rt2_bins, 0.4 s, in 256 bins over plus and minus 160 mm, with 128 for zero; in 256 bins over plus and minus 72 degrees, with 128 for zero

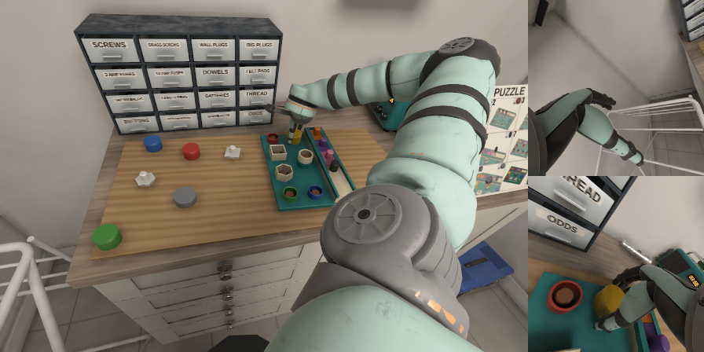R 384 -635 47, 8 0 -100, 28 -96 3, 62, tips 12 1 105, 20 76 105, 5 76 105. L 480 201 369, 0 0 -100, -100 0 0, 81, tips 13 10 103, 18 -89 104, 3 -90 105. Base. Head -52 42. Camera 94 -67 491, 39 -58 -71, -78 -62 8

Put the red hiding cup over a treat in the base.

0 128 128 131 128 128 130 45 128 128 128 128 128 128 128 128 128 128 128 128 128 128 128 0 128 128 128 128 128 128 128 128 128 128 128 128 128 128
